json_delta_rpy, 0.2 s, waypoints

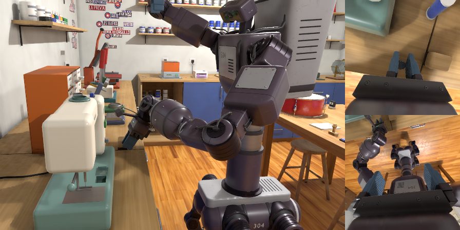R 459 -24 564, 0 0 -100, 0 -100 0, 94. L 582 133 54, 53 4 -85, 8 -100 1, 19. Camera 594 1146 445, -17 -95 -26, -98 17 3

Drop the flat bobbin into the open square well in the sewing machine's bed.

{"right": {"position": {"x": 0.1, "y": 0.2, "z": -0.1}}, "left": {"position": {"x": 6.5, "y": 41.1, "z": 19.6}, "rotation": {"roll": 0.2, "pitch": 0.3, "yaw": 0.7}, "grip": 0.14}}
